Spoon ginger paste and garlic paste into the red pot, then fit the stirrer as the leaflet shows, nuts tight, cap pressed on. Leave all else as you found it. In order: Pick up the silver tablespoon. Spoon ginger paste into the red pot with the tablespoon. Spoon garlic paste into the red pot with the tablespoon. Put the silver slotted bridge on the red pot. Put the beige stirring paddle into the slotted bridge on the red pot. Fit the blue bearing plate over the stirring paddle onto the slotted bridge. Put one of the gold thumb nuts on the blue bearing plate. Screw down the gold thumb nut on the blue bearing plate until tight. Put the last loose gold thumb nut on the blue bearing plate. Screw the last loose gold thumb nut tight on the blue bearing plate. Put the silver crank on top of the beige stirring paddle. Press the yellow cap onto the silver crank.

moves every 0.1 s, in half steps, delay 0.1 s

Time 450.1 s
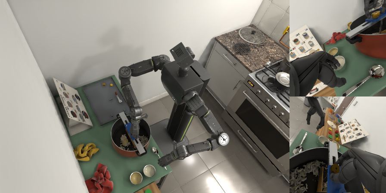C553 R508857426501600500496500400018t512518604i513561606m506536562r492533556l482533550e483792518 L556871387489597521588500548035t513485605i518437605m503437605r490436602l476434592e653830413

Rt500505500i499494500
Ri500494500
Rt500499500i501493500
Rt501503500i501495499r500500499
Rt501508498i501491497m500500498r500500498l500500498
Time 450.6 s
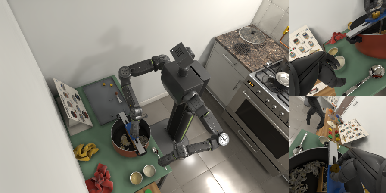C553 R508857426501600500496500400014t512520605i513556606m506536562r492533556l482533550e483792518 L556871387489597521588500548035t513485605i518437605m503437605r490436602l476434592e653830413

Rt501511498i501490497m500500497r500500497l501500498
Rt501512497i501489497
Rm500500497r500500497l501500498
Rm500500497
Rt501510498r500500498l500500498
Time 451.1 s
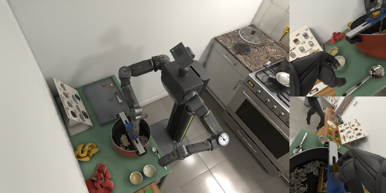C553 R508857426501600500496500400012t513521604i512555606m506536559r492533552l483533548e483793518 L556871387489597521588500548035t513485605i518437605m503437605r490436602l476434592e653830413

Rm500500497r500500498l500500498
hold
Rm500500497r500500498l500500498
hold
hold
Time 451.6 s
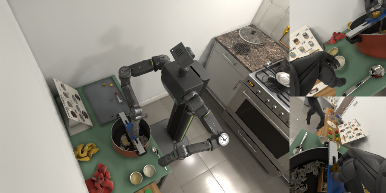C553 R508857426501600500496500400012t513521605i512555606m506536555r492533549l482533545e483793518 L556871387489597521588500548035t513485605i518437605m503437605r490436602l476434592e653830413

Rm500501499r499501499l500501499
hold
hold
hold
Rt500506499i501494499m500500501r500500501l500500501
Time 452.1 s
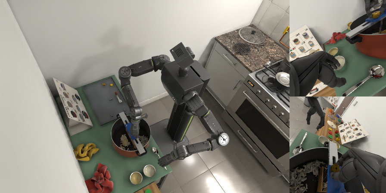C553 R508857426501600500496500400012t513521605i512555606m506537553r491534548l482534544e483792518 L556871387489597521588500548035t513485605i518437605m503437605r490436602l476434592e653830413

Rt500497500i500503500m500500502r500500502
Rt499495500i501505500l500499502
Rt494497500i505503500m500500502r500499502
Rt489501500i511499500m500500502r500499502l501499502
Rt486505500i514495500
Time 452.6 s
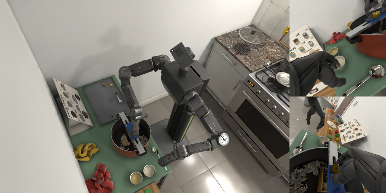C553 R508857426501600500496500400018t509517605i515559606m506537556r492533551l482533546e483792518 L556871387489597521588500548035t513485605i518437605m503437605r490436602l476434592e653830413

Rt489508500i510493500m500500502r500500502
Rt496508500i503492499l500500501
Rt504510499i497490498
Rt509511499i494489497m500500501
Rt509506500
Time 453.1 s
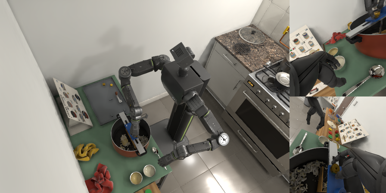C553 R508857426501600500496500400004t499527605i526550605m506537558r492533553l482533547e483792518 L556871387489597521588500548035t513485605i518437605m503437605r490436602l476434592e653830413

Rt509505500i495492498r500500501
Rt509505500i494493498
Rt509505499i493493497l500500501
Rt510506499i493493497
Rt511507498i494492497m500500501
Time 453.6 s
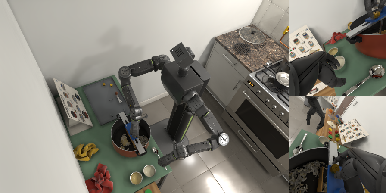C553 R508857426501600500496500400007t503525605i522552606m506537558r492533554l482532548e483792518 L557871387489597521588500548035t513485605i518437605m503437605r490436602l476434592e653830413

Rt510508498i494491497
Rt510509497i495491497
hold
Rt503499499i497501499
Rt502496500i499503500
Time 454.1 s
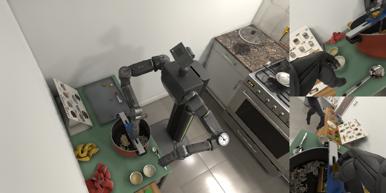C553 R508857426501600500496500400012t512522605i513555606m506537559r492533554l482533548e483793518 L556871387489597521588500548035t513485605i518437605m503437605r490436602l476434592e653830413

Rt501495500i500504500
Rt497496500i503503500
Rt491499500i509500500
Rt486504500i513496500
Rt486507500i512493500
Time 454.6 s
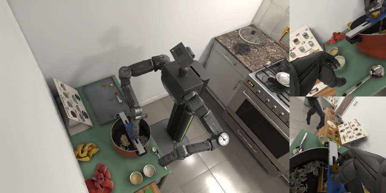C553 R508857427501600500496500400018t507517605i519559606m506537559r492533554l482533548e483792518 L556871387489597521588500548035t513485605i518437605m503437605r490436602l476434592e653830413

Rt493508500i506493500
Rt501510500i499491499
Rt508512499i494489497
Rt509511499i494489497
Rt509506500i495492498
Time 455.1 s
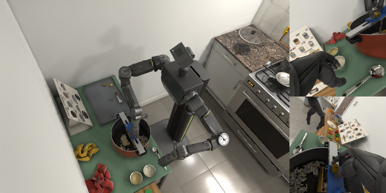C553 R508857426501600500496500400004t499527605i526550606m506537559r492533554l482533548e483792518 L556871387489597521588500548035t513485605i518437605m503437605r490436602l476434592e653830413

Rt509505499
Rt510505499i494493497
Rt510506498i493493496
Rt511506498i493493496
Rt511507498i493492497
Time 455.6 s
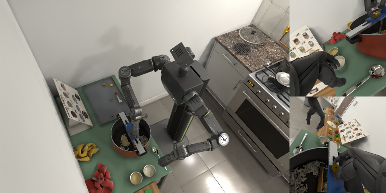C553 R508857426501600500496500400008t503524605i521553606m506537559r492533554l482533548e483793518 L556871387489597521588500548035t513485605i518437605m503437605r490436602l476434592e653830413

Rt510509498i494491497
Rt510510497
Ri498490497
Rt503498500i499502500
Rt501495500i499505500
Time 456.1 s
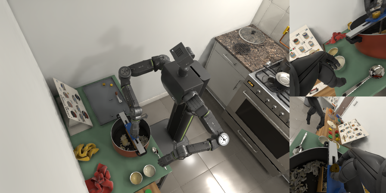C553 R508858426501600500496500400012t512521605i513555606m506537559r492533554l482533548e483793518 L556871387489597521588500548035t513485605i518437605m503437605r490436602l476434592e653830413

Rt498496500i501505500
Rt493498500i506502500
Rt488503500i512497500
Rt486506500i514494500
Rt490508500i509492500
